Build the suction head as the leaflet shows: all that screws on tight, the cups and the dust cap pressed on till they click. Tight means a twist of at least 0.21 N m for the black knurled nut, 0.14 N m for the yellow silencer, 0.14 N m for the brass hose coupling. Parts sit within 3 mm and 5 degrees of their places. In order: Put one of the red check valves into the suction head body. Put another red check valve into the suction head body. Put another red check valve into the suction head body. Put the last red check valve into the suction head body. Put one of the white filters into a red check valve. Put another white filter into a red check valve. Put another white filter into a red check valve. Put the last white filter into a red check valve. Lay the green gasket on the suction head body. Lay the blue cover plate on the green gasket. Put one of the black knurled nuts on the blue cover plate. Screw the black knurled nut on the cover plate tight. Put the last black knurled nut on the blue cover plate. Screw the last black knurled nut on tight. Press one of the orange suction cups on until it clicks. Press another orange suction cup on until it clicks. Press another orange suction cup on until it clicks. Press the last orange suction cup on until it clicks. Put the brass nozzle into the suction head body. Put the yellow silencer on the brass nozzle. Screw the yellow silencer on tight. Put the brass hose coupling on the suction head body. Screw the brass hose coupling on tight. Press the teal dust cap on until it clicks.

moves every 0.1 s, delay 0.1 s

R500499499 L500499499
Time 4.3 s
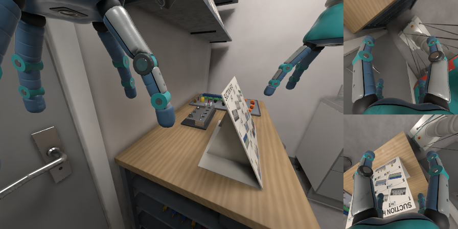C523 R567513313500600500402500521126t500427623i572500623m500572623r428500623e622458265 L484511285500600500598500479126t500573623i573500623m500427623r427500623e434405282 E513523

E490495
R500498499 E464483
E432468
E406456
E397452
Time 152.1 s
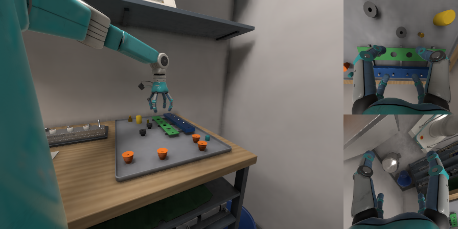C514 R603517257500600500435500576126t500427623i572500623m500572623r428500623e619466186 L489535413499600499406500535086t500550623i549500623m500451623r451500623e446462356 E550515

L504519502501502500500t500502500
L500508500
hold
hold
hold
L498505499t500497500i497500500m500503500r503500500
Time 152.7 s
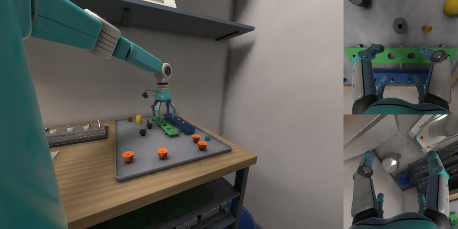C514 R603517257500600500435500576126t500427623i572500623m500572623r428500623e619467186 L491543414500600500407500537091t500553623i552500623m500448623r448500623e451468357 E550515

L498511499t500495500i495500500m500506500r506500500
L498515499t500497500i497500500m500503500r503500500
L499516500500500499500t500497500i496500500m500504500r505500500
L498513500t500501500i501500500m500499500r499500500
L499508499t500501500i501500500
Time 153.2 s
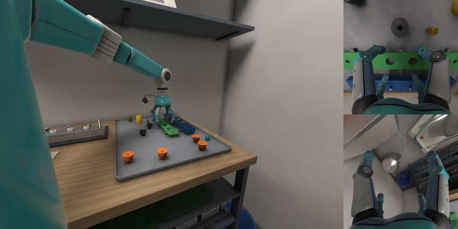C514 R603517257500600500435500576126t500427623i572500623m500572623r428500623e619467186 L491550414500600500407500537083t500549623i548500623m500452623r452500623e452472357 E550515

L500504499t500501500
L500501499
hold
hold
Lt500496500i496500500m500504500r504500500
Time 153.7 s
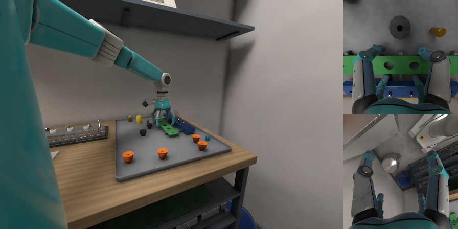C514 R603517257500600500435500576126t500427623i572500623m500572623r428500623e619467186 L491553414500600500407500537085t500549623i549500623m500451623r451500623e452474357 E550515

Lt500488500i489500500m500511500r511500500
Lt500496500i495500500m500506500r506500500
Lt500499500m500502500r502500500
Lt500499500i499500500m500501500r501500500
Lt500494499i493500499m500507499r507500499
L499497500t500493499i491500499m500508499r508500499
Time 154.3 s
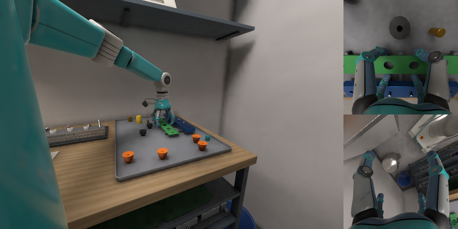C514 R603517257500600500435500576126t500427623i572500623m500572623r428500623e619467186 L491553414500600500407500537072t500543623i543500623m500457623r457500623e452474357 E550515

L499493500m500508499
L499487499
L499478499i494500499r507500499
L500472499
L500474499e498485499
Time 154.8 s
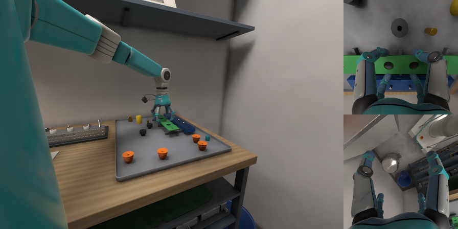C514 R603517257500600500435500576126t500427623i572500623m500572623r428500623e619467186 L491547414500600500407500537068t500541623i541500623m500459623r459500623e451471357 E550515

L500481499
L499489500
hold
hold
hold
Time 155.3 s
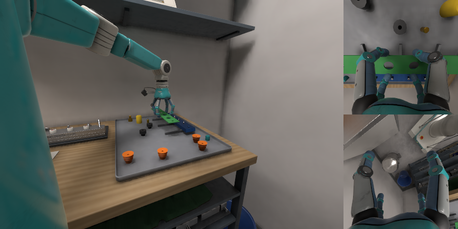C514 R603516257500600500435500576126t500427623i572500623m500572623r428500623e619466186 L491540414500600500407500537068t500541623i541500623m500459623r459500623e450467357 E550515

L497489498500496500500
L493478497500492500500
L484471494500487500500
L475470490500484500500
L467475488500483500500
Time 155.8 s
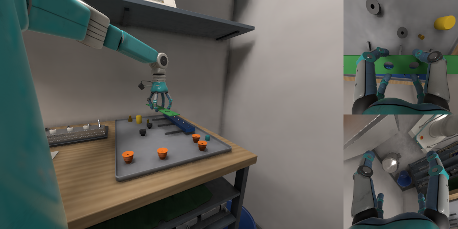C514 R603516257500600500435500576126t500427623i572500623m500572623r428500623e619466186 L486531412500600500403500523068t500541623i541500623m500459623r459500623e445462356 E550515

L462482487500483500500
L460490488500483500500
L459495489500483500500e466490486
L458498489499482500500
L458498489499482500500
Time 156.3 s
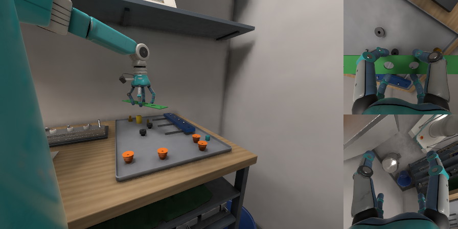C514 R603516257500600500435500576126t500427623i572500623m500572623r428500623e619467186 L465525405500600500400500490068t500541623i541500623m500459623r459500623e425455349 E550515

L457498489500483500500
L457498489500483500500
L458498489500483500500
L459498488500483500500
L459498487500483500500
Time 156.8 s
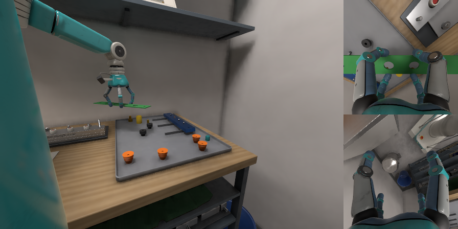C514 R603517257500600500435500576126t500427623i572500623m500572623r428500623e619467186 L442526399500600500409500458068t500541623i541500623m500459623r459500623e408454339 E550515

L458498486500483500500
L458498485499482500500
L460498483499482500500
L461498481500483501500e478502474
L462498480500483501500
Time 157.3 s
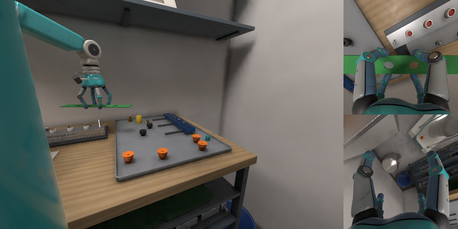C514 R603517257500600500435500576126t500427623i572500623m500572623r428500623e619467186 L420525391500600500429500430068t500541623i541500623m500459623r459500623e395453327 E550515

L463498477500483500500
L465498475500483500500
L467498473500483500500
L471499473500484500500
L478501479500488500500
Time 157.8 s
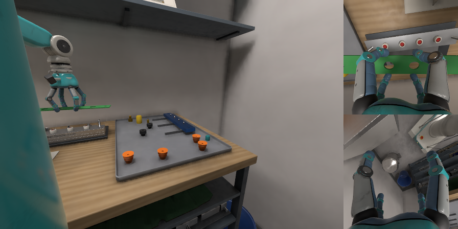C514 R603516257500600500435500576126t500427623i572500623m500572623r428500623e619466186 L401525377500600500455500411068t500541623i541500623m500459623r459500623e385453311 E550515

L487502486500492500500e493503485
L494501493e496503493
hold
hold
hold
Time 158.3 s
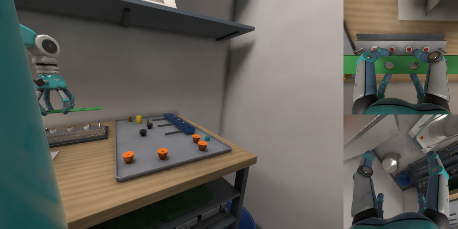C514 R603517257500600500435500576126t500427623i572500623m500572623r428500623e619467186 L396527372500600500464500407068t500541623i541500623m500459623r459500623e382453304 E550515

L501505498
L502511497
L502515496
L503516496
L502514498
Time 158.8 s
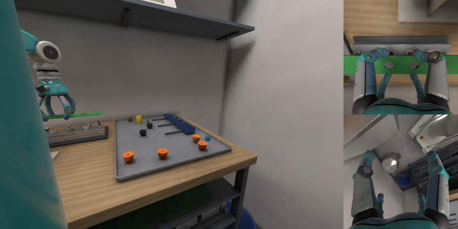C514 R603517257500600500435500576126t500427623i572500623m500572623r428500623e619467186 L397533371500600500464500407068t500541623i541500623m500459623r459500623e382453304 E550515

L500511499
L500508500
L500506500
L500505500e503496504
L500504500e504494505
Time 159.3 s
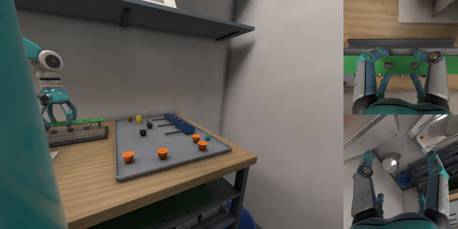C514 R603517257500600500435500576126t500427623i572500623m500572623r428500623e619467186 L397539370500600500464500407068t500541623i541500623m500459623r459500623e382454306 E550515

L500502500
hold
hold
L499498499
L499499499
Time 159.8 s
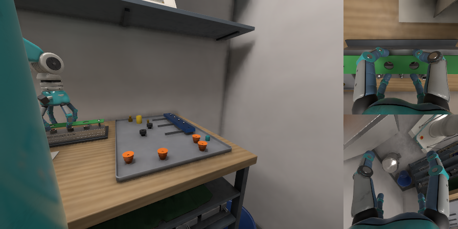C514 R603517257500600500435500576126t500427623i572500623m500572623r428500623e619467186 L397540371500600500464500407068t500541623i541500623m500459623r459500623e384452308 E550515

L500503499
L500507500
L500510500
L500511500
L499509499
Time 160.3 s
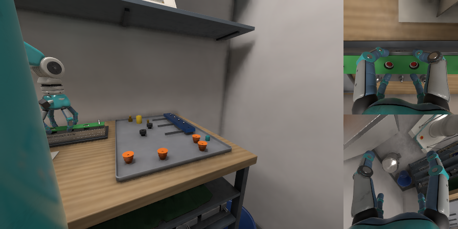C514 R603517257500600500435500576126t500427623i572500623m500572623r428500623e619467186 L397544370499600500464500407068t500541623i541500623m500459623r459500623e384453309 E550515

L499506499
Le503497504
hold
hold
hold
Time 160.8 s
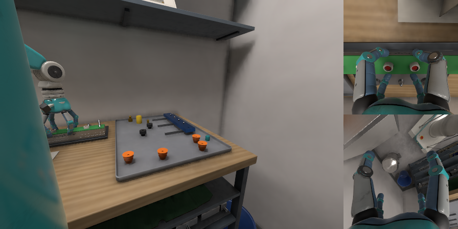C514 R603517257500600500435500576126t500427623i572500623m500572623r428500623e619467186 L397546370499600500464500407068t500541623i540500623m500460623r459500623e385452311 E550515

Lt500497500i495500500m499505500r504500500
L500499500t500499500i498500500m500502500r502500500
L500498500t500501500i501500500m500499500r499500500
Lt500502500i502500500m500498500r498500500
Lt500503500i503500500m500497500r497500500
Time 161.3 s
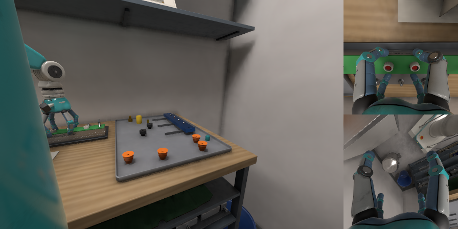C514 R603516257500600500435500576126t500427623i572500623m500572623r428500623e619467186 L397546370500600500464500407070t500542623i542500623m500458623r458500623e385452311 E550515

Lt500504500i504500500m500496500r496500500
Lt500506500i507500500m500493500r494500500
Li505500500m500495500
hold
hold
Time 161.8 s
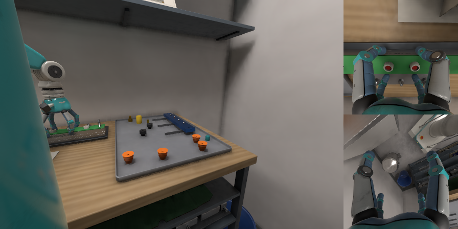C514 R603516257500600500435500576126t500427623i572500623m500572623r428500623e619466186 L397546370499600500464500407083t500548623i548500623m500452623r452500623e385452311 E550515

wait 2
L500499500
hold
L500498500
hold
L500494499500499500500
L499487499
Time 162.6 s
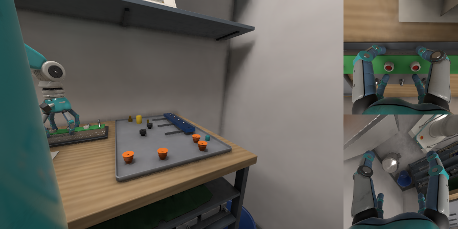C514 R603516257500600500435500576126t500427623i572500623m500572623r428500623e619467186 L397546371499600500464500407084t500549623i548500623m500452623r452500623e385452311 E550515

L500476500500496500500
L503464501500490499500
L508460503500486499500
L514463505500486500500
L521474508500487500500
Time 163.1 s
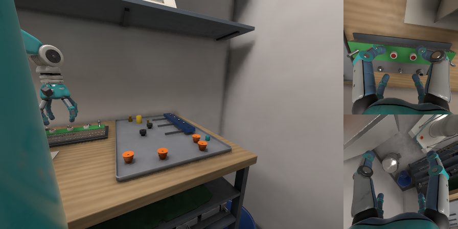C514 R603516257500600500435500576126t500427623i572500623m500572623r428500623e619467187 L399532371500600500477500403084t500549623i548500623m500452623r452500623e384449306 E550515

L527487511500488500500
L526496511500490500500e506503516
L520498508500493500500
R499498500 L512498504500495500500
hold
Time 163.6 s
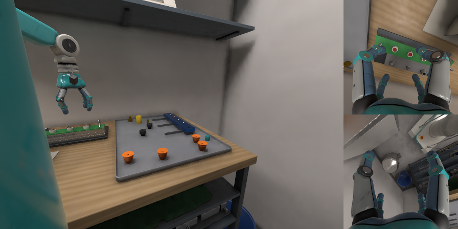C514 R603517257500600500435500576126t500427623i572500623m500572623r428500623e619467186 L411526376500600500497500400084t500549623i548500623m500452623r452500623e387449312 E550515

hold
L499499500
hold
B505500499
B517500500
B529500500
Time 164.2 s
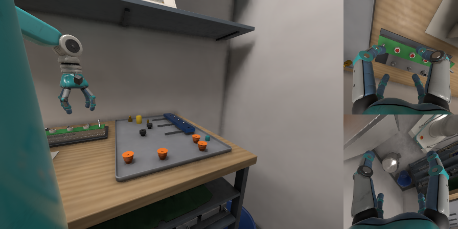C514 R603516257500600500435500576126t500427623i572500623m500572623r428500623e620467187 L413526377500600500499500400084t500549623i548500623m500452623r452500623e388449313 E550515

B533500502
B527501503
B514500503
hold
hold
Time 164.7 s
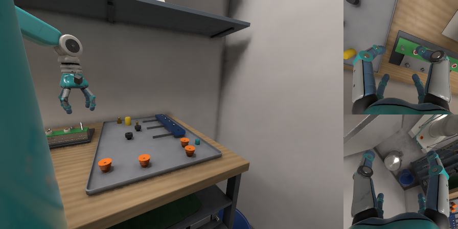C515 R603517257499600500435500576126t500427623i572500623m500572623r428500623e618466186 L412526377499600500499500400084t500549623i548500623m500452623r452500623e386449312 E550515

hold
hold
hold
hold
hold
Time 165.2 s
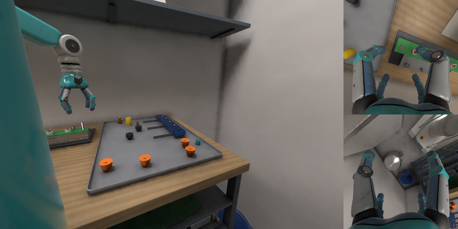C514 R603517257500600500435500576126t500427623i572500623m500572623r428500623e619467187 L413526377500600500499500400084t500549623i548500623m500452623r452500623e387449313 E550515

hold
R500499500 L510499504500496500500
L521499508500492500500
L534499514500488500500
L544498518500484500500
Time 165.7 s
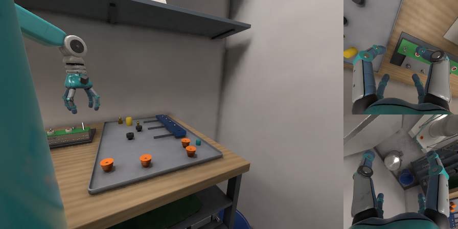C514 R603517257500600500435500576126t500427623i572500623m500572623r428500623e620467187 L417526379499600500505500400084t500549623i548500623m500452623r452500623e389449316 E550515

L548498519500482499500
L549498519500482499500t500502500i502500500m500498500r498500500
L548498519500482499500
L548498519500482500500i502500500m500498500
L548498520500482500500
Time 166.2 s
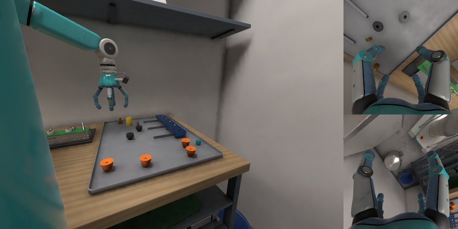C514 R603517257500600500435500576126t500427623i572500623m500572623r428500623e619467187 L443526389500600500537500407086t500550623i549500623m500451623r450500623e401452333 E550515

L548498520501482499500
L548498519501482499500
L548498519500482500500t500503500i503500500m500497500r496500500e541506522
L547499519500482500500
L548499519500482500500i503500500m500497500
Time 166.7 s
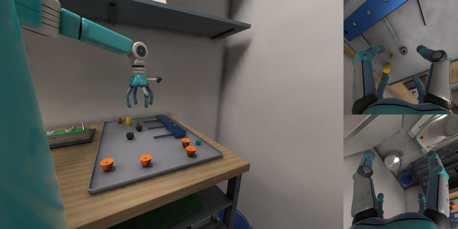C514 R603517257500600500435500576126t500427623i572500623m500572623r428500623e619467187 L470526401500600499566500425089t500551623i551500623m500449623r449500623e422457348 E550515

L546506518500482499500
L543513517501482499500
L535524514500483500500
L526531510500484500500
L514527506501488500500
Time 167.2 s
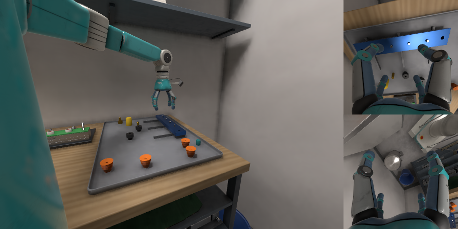C514 R603517257500600500435500576126t500427623i572500623m500572623r428500623e619467187 L494532411500600499588500452093t500553623i553500623m500447623r446500623e448466356 E550515

L505518502501493500500
L500508500
hold
hold
hold
